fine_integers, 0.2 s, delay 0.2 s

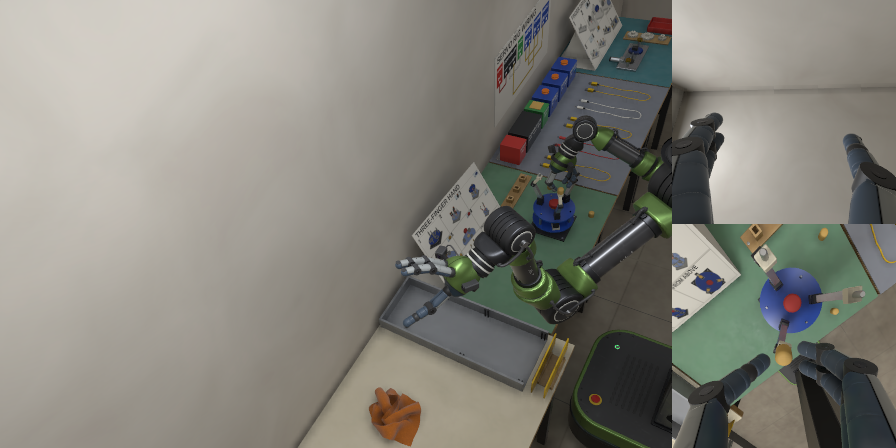R 466 -158 1074, 0 -3 -100, -56 -83 3, 30, tips 0 -24 146, 12 23 146, -12 23 147. L 451 813 1666, 55 83 12, -4 17 -98, 126, tips 0 75 145, 12 -74 147, -12 -74 146. Base. Camera 43 1325 2592, 50 -47 -72, -81 -56 -20
46618,-15806,107355,29737,-9115,158,2981,0,-2372,14566,1152,2305,14649,-1151,2333,14653,45110,81268,166584,-13649,5077,-3690,12610,0,7517,14544,1152,-7364,14674,-1151,-7367,14630,0,0,0

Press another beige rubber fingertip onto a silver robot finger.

43016,-22202,109673,29865,-9161,-11,2986,0,-2364,14570,1152,2317,14644,-1152,2397,14646,45120,81271,166572,-13651,5076,-3692,12610,0,7519,14542,1151,-7410,14652,-1151,-7464,14627,2,-16,-1
